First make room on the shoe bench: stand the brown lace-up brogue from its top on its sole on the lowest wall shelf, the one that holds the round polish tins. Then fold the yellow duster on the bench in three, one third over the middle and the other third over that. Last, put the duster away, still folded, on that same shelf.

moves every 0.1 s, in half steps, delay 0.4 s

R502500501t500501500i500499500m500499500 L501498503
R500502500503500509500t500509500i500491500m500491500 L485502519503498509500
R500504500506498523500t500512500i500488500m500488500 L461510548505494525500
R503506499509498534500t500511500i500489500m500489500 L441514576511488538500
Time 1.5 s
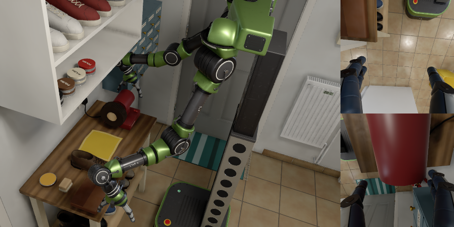C541 R468802642500600500405500531126t500425646i512574647m488574647e528716623 L476803430500600500595500470126t500575645i512426647m488426647e532738482

R507504500511498538500t500510499i500490499m500490499 L431514594514484545500
R515498495509498537500t500511500i500502500m500489500 L427510600517482547500
R525490490509496534500t500511500m500489500 L429508604521480545500
R540478483509494534500t500512500m500488500 L432504604522476543500
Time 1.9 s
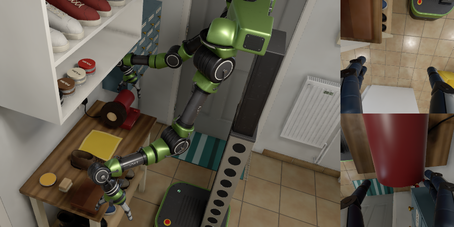C541 R467803642494600502405494530112t500435646i512564647m488564647e531719622 L472804434493600502596507471126t500575645i512426647m488426647e532738482

R555464479511494538500t500511500i500501500m500489500 L439500604524472540500
R570456470511494538500t500511500m500489500 L445494602526470536500
R586454461511494538500t500506500m500495500 L452492602530468534500
R597462451510492533500t500508499i500491501m500494499 L457490598532468531500
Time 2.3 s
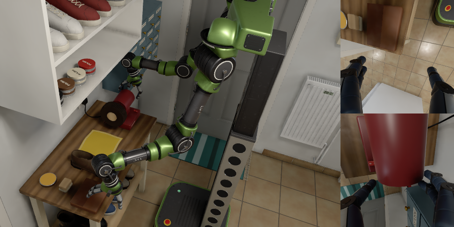C541 R468803642477597506407476528096t500445646i512564647m488553647e546730618 L461806448472596507594529480126t500575645i512426647m488426647e537740487

R605478442508490527500t500503500i500496500m500496500 L461490596533466529500
R608498437506490520500t500504500i500489500m500495500 L466488592534466525500
R609516436503490514500i500490499 L471490588536466521500
R608530434502490511500i500489500 L476490584537466517500
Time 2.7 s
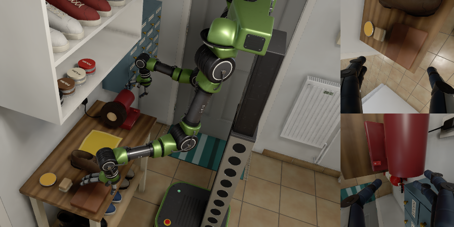C541 R479796637455589510414454523078t500458646i512565647m488541647e568740610 L450805466450585513586550503126t500575645i512426647m488426647e541742491

R608536434502490508500i500489500 L479490582538464515500
R609538433503490507500i500488500 L484490578540464512500
R609538433501490506500i500488500 L492492574539464509500
R609538433501490506500t500507499i500497500m500495499 L495494569541466508500
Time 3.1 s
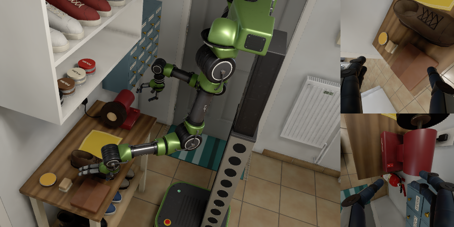C541 R495796627445583510419444517065t500462646i512553647m488536647e592743603 L444804480436575517576558528126t500575645i512426647m488426647e546743494

R606538433500490507500t500517496i500492499m500487498 L496496567540466505500
R587530447501492506500t500502500i500498500m500499500 L499498564542466501500
R555518467t500494501i500497500m500504501 L503498562542466499500
Rm500508501 L508500558543468497500
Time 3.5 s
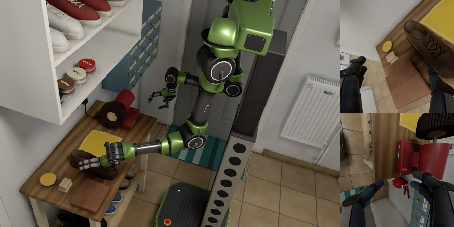C541 R512802617441581509420441512058t500463646i512540647m488536647e613741599 L440802492428567518564554554126t500575645i512426647m488426647e551743496

Ri500499500 L509502556542468494500
L509504552543468493500
L513504549543470490500
R503500499 L514504548543470490500
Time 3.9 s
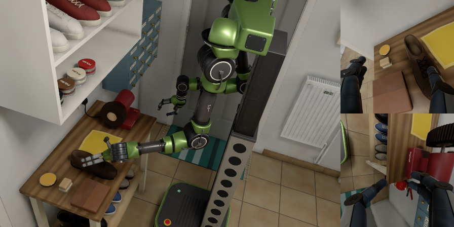C541 R524806609439579507421439508048t500469645i512537646m488531646e629736600 L440802501425563518553542573126t500575645i512426647m488426647e555743497

L517504547543472490500
L515504536534478491500
L509502523523486494500
hold
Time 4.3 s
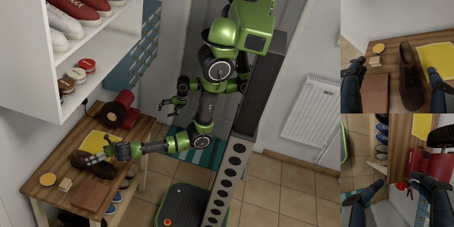C541 R525806609439579507421439508056t500463646i512536647m488536647e630735600 L441803511424562519538519590126t500575645i512426647m488426647e559743498

hold
L502500501500500500500
hold
L503498499
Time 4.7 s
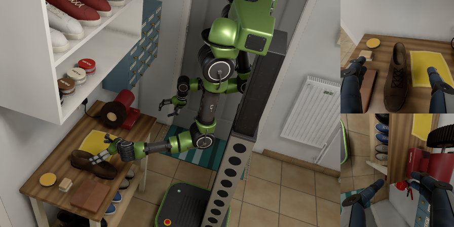C541 R525806609439579507421439508056t500463646i512536647m488536647e630735600 L443803516424562521528502596126t500575645i512426647m488426647e562743499

L503498499
hold
L503498499
hold
L503498499
L503498499
hold
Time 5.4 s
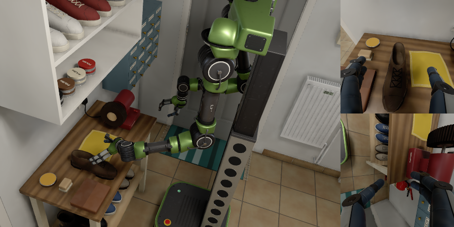C541 R525806609439579507421439508056t500463646i512536647m488536647e630735600 L443803517424562521527500596126t500575645i512426647m488426647e562743499

hold
L491530506500502500500t500495500i500505500m500505500
L481562511
L472588517500504500500t500495500i500505500m500505500
L467596517502504501500t500496500i500504500m500504500
L468592515502504501500t500495500i500505500m500505500
L472584513500504500500
L476570511t500496500i500504500m500504500
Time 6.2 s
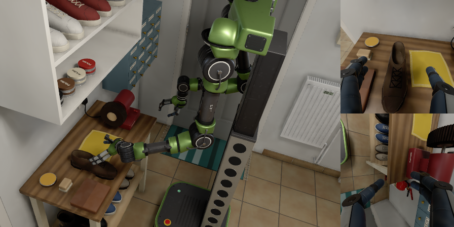C541 R525806609439579507421439508056t500463646i512536647m488536647e630735600 L443805517424562522528500596126t500573646i512429647m488429647e560743498

L482558510t500496500i500504500m500504500
L483552508t500496500i500504500m500504500
L484548506500500500500t500496500i500504500m500504500
L488534504t500496500i500504500m500504500
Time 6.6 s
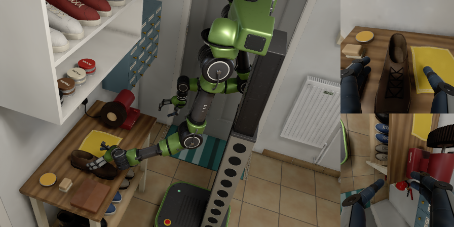C541 R525807609439579507421439508056t500463646i512536647m488536647e630735600 L437822520425561524530500595113t500566646i512436647m488436647e547743497

Lt500496500i500504500m500504500
Lt500496500i500504500m500504500
Lt500496500i500504500m500504500
Lt500496500i500504500m500504500
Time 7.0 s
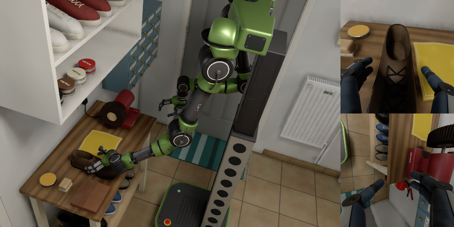C541 R525806609439579507421439508056t500463646i512536647m488536647e630735600 L434831521425561524530500595104t500561646i512440647m488440647e536741496

Lt500496500i500504500m500504500
Lt500496500i500504500m500504500
Lt500496500i500505500m500505500
Lt500496500i500505500m500505500
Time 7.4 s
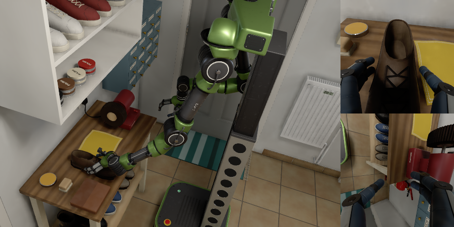C541 R525807609439579507421439508056t500463646i512536647m488536647e630735600 L433834522425561524531500595095t500557646i512444647m488444647e532740496

Lt500496500i500505500m500505500
Lt500496500i500505500m500505500
Lt500496500i500505500m500505500
Lt500496500i500505500m500499500
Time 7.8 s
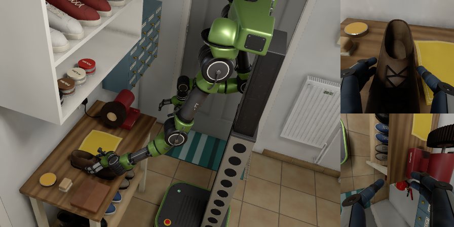C541 R525807609439579507421439508056t500463646i512536647m488536647e630735600 L433834522425561524530500595085t500551646i512450647m488450647e532740496

Lt500496500i500499500m500499500
Lt500495500i500499500
hold
Lt500490499i500510500m500509500
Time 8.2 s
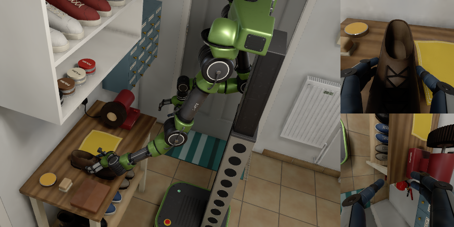C541 R525807609439579507421439508056t500463646i512536647m488536647e630735600 L433834521425561524530500595077t500548646i512454647m488453647e532740496

Lt500479496i500520498m500519499
Lt500469493i500528496m500527497
Lt500470493
L509480497t500469492i500529495m500527496
L522448493
L534414489t500469492
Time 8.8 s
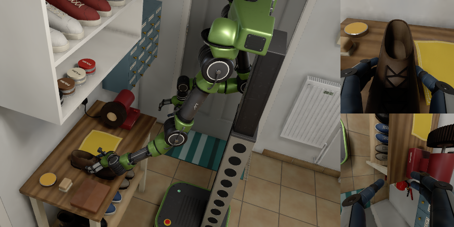C541 R525807609439579507421439508056t500463646i512536647m488536647e630735600 L433834522425561524530500595071t500542645i512455647m488454647e532740496

L547386490
L558368495
L567366511501498503500
L572370528501496506500
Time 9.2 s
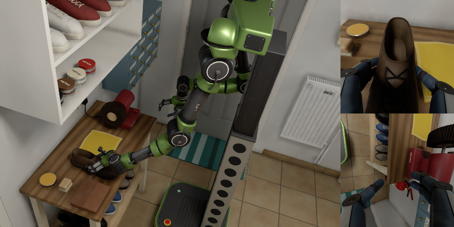C541 R525807609439579507421439508056t500463646i512536647m488536647e630735600 L433832521425562524530500595070t500541645i512456647m488454647e535741496

L577380551501496506500
L579388566502494508500
L582396576502494508500
L583400578502494508500
